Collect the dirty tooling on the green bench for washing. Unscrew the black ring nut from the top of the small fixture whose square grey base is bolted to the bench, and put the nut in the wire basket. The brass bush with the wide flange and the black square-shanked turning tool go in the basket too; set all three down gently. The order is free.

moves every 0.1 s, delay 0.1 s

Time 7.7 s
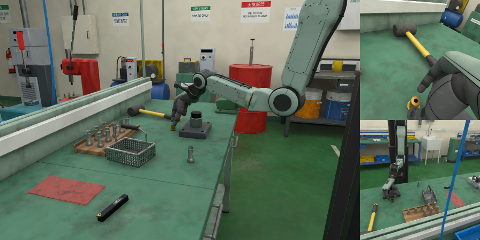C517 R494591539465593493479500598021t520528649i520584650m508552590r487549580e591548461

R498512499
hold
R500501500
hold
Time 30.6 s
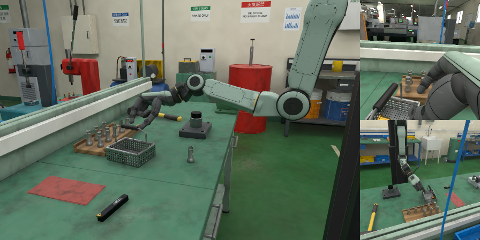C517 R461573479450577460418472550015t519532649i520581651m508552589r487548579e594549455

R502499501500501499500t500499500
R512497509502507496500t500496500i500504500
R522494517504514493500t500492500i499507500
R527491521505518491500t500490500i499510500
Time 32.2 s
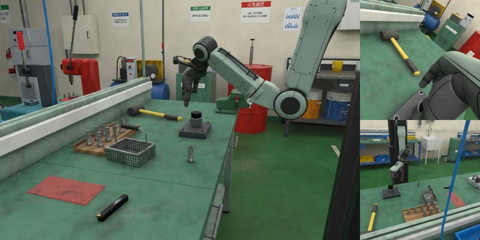C517 R508560520486599505496494600041t519514649i519597651m508552589r487548579e590549457

R522493522496516491500
R514495514498511494500
R506498506
hold
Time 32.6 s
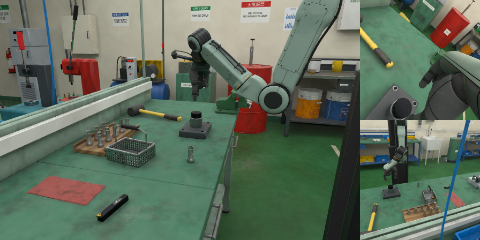C517 R519557529498600500521500598041t519514649i519597651m508552589r487548579e581546463

R500500500500500499500
hold
R500500500
R500503500
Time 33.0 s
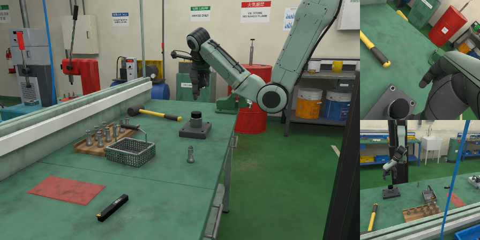C517 R519557530500600500522500598041t519514649i519597651m508552589r487548579e580546464

R500511501500501500500
R500517501500502500500
R500520501500502500500
R499520501
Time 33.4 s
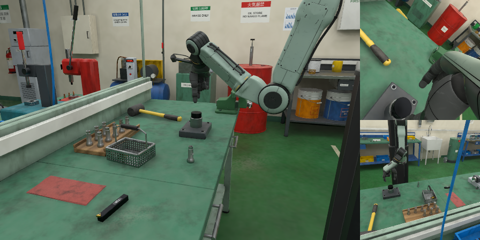C517 R519561530500600500523500597041t519514649i519597651m508552589r487548579e582546463

R500519501500502500500
R500518500
R500515500
R500513500
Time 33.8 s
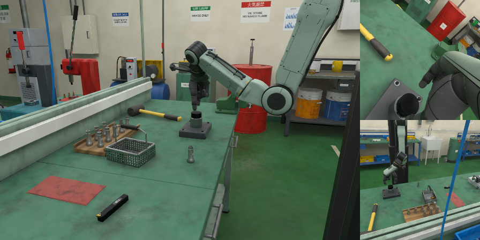C517 R519570530500600500526500597041t519514649i519597651m508552589r487548579e584547462

R500513500
R500513500
R500512500
R500509500
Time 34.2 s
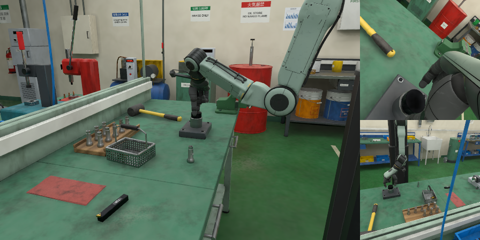C517 R519576530500600500526500597041t519514649i519597651m508552589r487548579e586547460

hold
hold
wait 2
Rt500506500i500497500
Rt500509500i500493500
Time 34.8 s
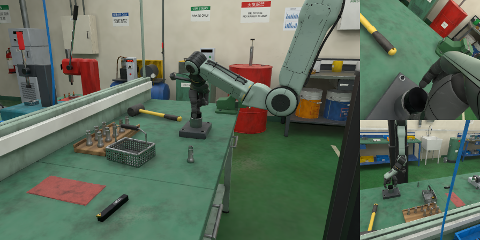C517 R519578530500600500526500597041t519514649i519597651m508552589r487548579e587548460

Rt500512500i500490500
Rt500511500i500489500
Rt500504500i500493500
Rt501502499i501494499
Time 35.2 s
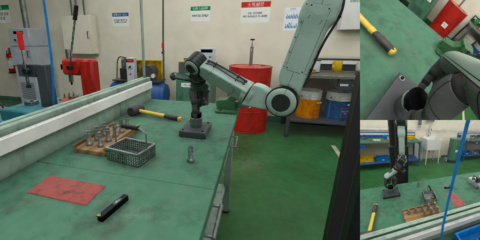C517 R519578530500600500526500597027t519525649i519589651m508552589r487548579e587548460

Rt501512497i502484496m500500497r500500498
Rt502522494i503475493m500500496r500500496
R500500500500492500500t502526493i504473492
R500500499500476500500t503527493i504473492m500500496r500500496
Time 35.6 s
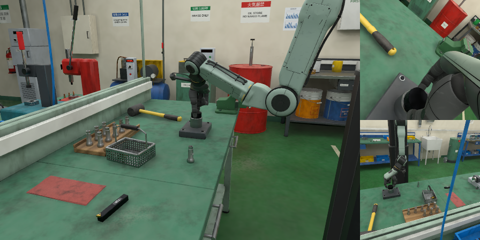C517 R519578531500600500524500597025t519525648i519586650m508553586r487548577e587548460

R500499499500465500500t502528493i505472492m500500496r500500497
R500499500500464500500i505471492m500500496r500500497
R500499500500465501500t498527493m500500496r500501497
R500500499500466501500
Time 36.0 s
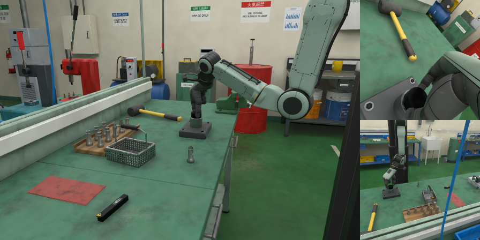C517 R519578531501600500475501597024t522526648i520586650m508553581r487548573e596549456

R500500499500468501500m500500496r500501497
R500499500500469501500
R500500500500469500500t501525493i504472492m500501497r500501497
R500500500500468500500
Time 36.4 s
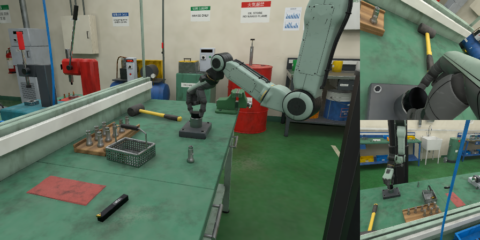C517 R519578530500600500432500573024t520526648i521586650m508553577r487550570e600550454

R500500500499468500500t501525494i503473493m500501499r500501498
R500500500499469500500
R500500500500467500500
R500500501500464500500
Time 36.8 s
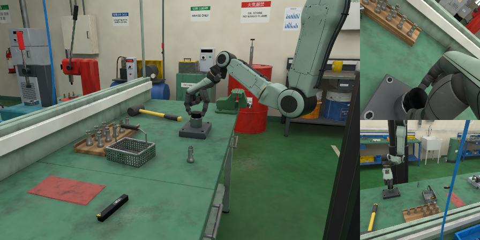C517 R519578530500600501405500531025t520526648i519585650m508554576r487551567e598549459

R500500501499462500500t501523494i504476493r500501500
R500500501499459499500t501522495i504477494
R500500501499458499500
R500500501499471499500t500523495
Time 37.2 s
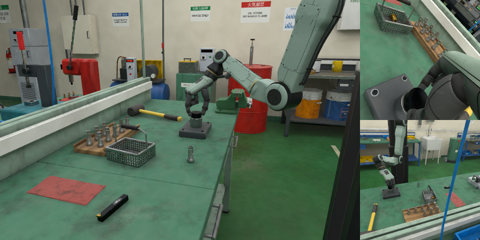C517 R519578530500600501404500471025t520525648i520585650m508554576r487552567e592546472

R500500500499489499500
hold
R501500500500500500500
hold
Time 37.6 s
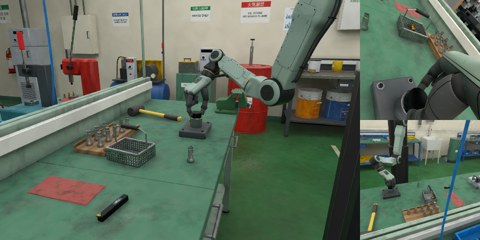C517 R519578530500600500411500454025t519525648i521585650m508554576r487552567e588544479

hold
R500499500t501520496i502480495
Rt501508499i501492499
Rt501500500i500501500
R500500501500503499500t500499500
R500501501500520499500
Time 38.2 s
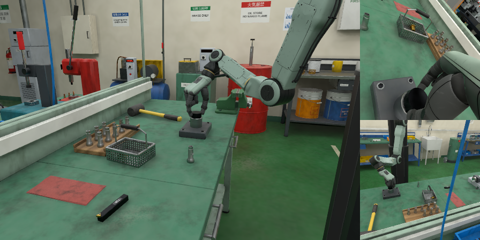C517 R519578530500600500411500454027t519524649i520586650m508554576r487552567e588544479

R500501500500537500500t499499500i500500499
R501500499501541501500t500498500i500501500
R501499498501540501500t500494500i500506500m500499503r500499502
R500499499501538500500i499508500m500499507r500498506
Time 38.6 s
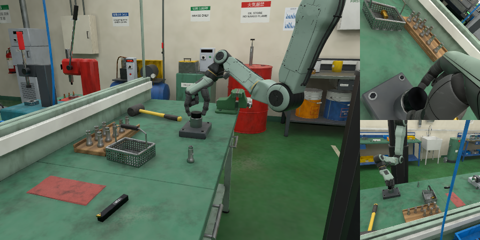C517 R519578531500600500400500498029t519523649i520588650m508554576r487552567e594548468

R500500500501535500500t500496500m500498509
R500501500501533501500t500499500i499502500m500499508r500499507
R500500499500532500500i500499500m500500506r500499506
R500499499500532500500m500501504r500499506
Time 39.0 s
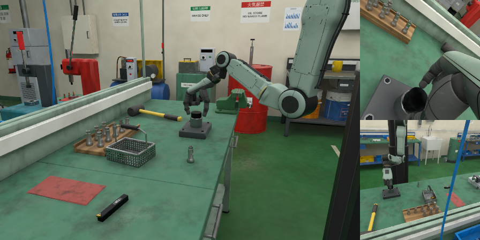C517 R519578531500600500414500550037t519518649i519596650m508552585r487550574e599549457

R500500500501531500500
R499500500501531500500
R499500500501532500500m499500501
R500500500500532500500
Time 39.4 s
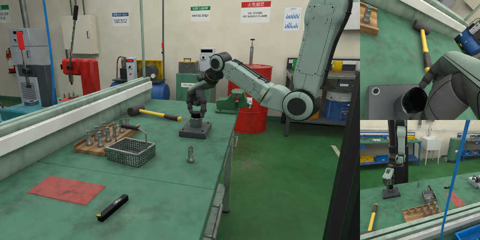C517 R519578530500600500448500585037t519518649i520594650m508553589r487549579e600550454

R500500500500533499500m500500501
R499500500500535499500
R499500500500538499500
R500500499500532499500
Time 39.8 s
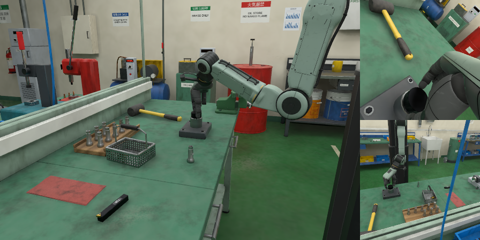C517 R519578531499600500497500600037t519518649i520594650m508553590r487549580e594549457

R500500499500515499500
hold
hold
hold
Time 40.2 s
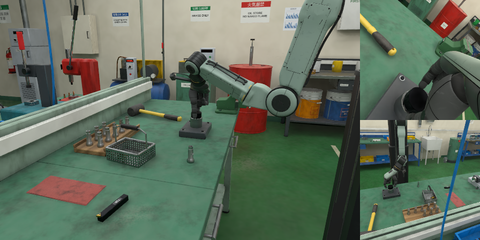C517 R519578530500600501526500597037t519518649i520594650m508553590r487549580e587548460

Rt501503500i500497500
Rt501506500i500493500
Rt500510500i500490500
R500500500500501500500t500501500i500498500
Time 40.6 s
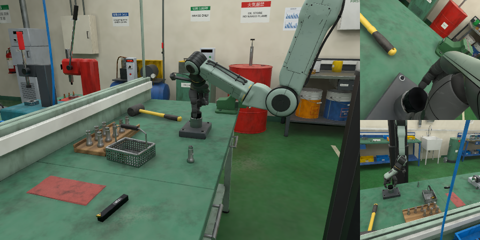C517 R519578530500600500525500597033t519520649i520592650m508553590r487549580e587548460

Rt500507499i501493499m500500498r500500498
Rt501514497i502486497m500499496r500500496
Rt502521495i503479495
Rt502519496m500500496r500500496
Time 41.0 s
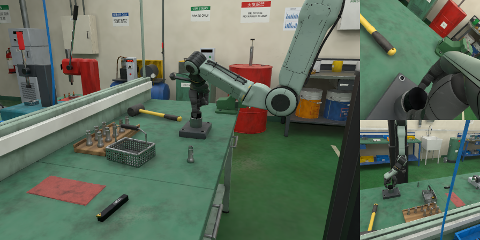C517 R519578530500600500526500596026t519525648i520587650m508552588r487549578e587548460

R500499500500492500500t502521496i503479495m500500496r500500497
R500499500500476500500m500500496r500500497
R500500500500465500500m500500496r500501497
R500500500500463501500m500500496r500501497
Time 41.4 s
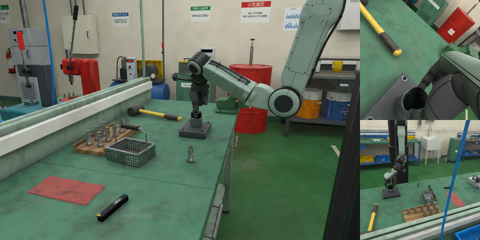C517 R519578530501600500509500600024t519526648i520586650m508552583r487549573e591548458

R500500500500465501500
R500500500500467500500m500500497r500501497
R500500500500468500500
R500500500500469501500m500501498r500501498
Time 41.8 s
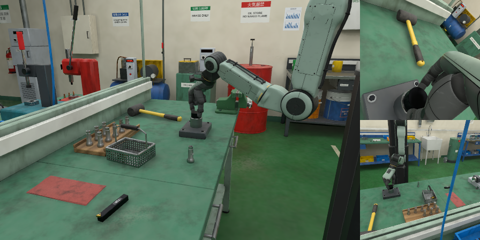C517 R519578530501600500456500590024t520526649i520587650m508552579r487550570e599550455

R500500500500470501500m500501498r500501498
R500500500500469500500
R500500500500468500500
R500500500499468500500
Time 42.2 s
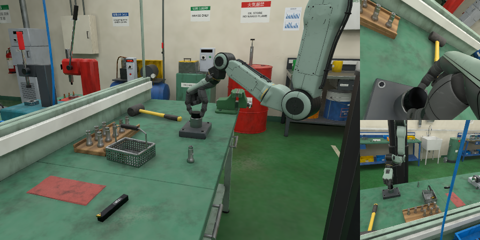C517 R519578530501600500419500559025t520526649i520587650m508553576r487551567e600550456

R500500500499467500500
R500500500500464500500
R500500500500462500500
R500500500499460500500
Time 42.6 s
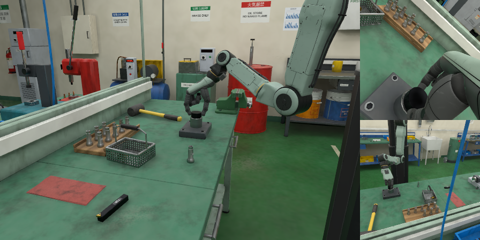C517 R519578530500600501401500510025t520526649i520587650m508553576r487551567e595548465

R499500500499458499500
R499500500499471499500
R500500500499489500500
R500500499500498500500
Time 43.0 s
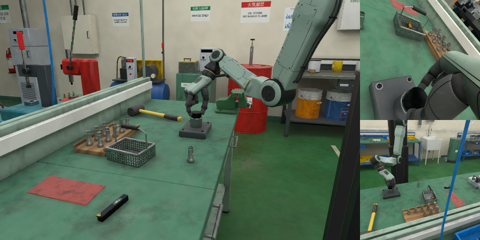C517 R519578531500600500410500456025t521526649i520586650m508553576r487551567e588544478

R500500499
Rt501518496i502482496m500501500
R500499500t501507499i501493499
Rt501500500i501500500m500499500
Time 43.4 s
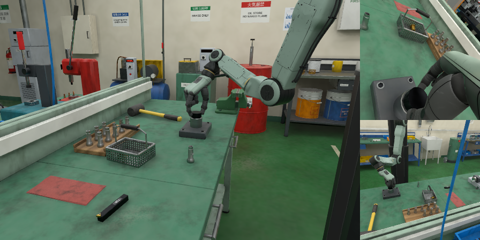C517 R519578530500600500411500454025t520526649i520586650m508553576r487551567e588544479

Rt500499500i500501500m500499500
R500500499500501500500
R500501500500516500500t500499500i500501500
R500501500500534500500t500498500i500502500
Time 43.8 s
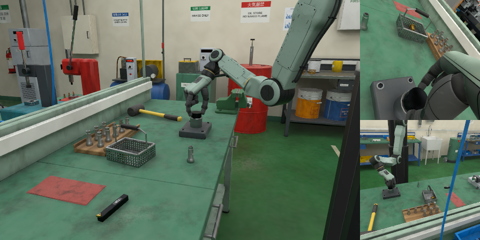C517 R519578531500600500409500458028t520523649i520588650m508553576r487551567e588544479

R500500499500541500500t500494500i500506500m500500503r500499502
R500499499501541500500m500500507r500498506
R500499500501539500500i499503500m500501508
R500500500501536501500m500500507r500499507
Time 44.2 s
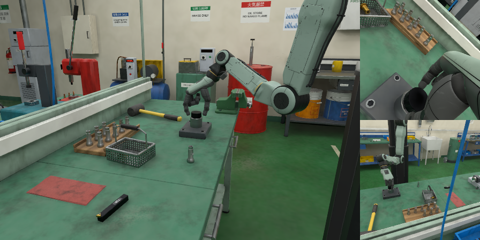C517 R519578530501600499402501517036t520518649i520594650m508553581r487550571e595548466

R500500500501533501500m500500507r500499507
R500500500501532500500t500501500r500499506
R500499500501532500500
R500500499501531500500
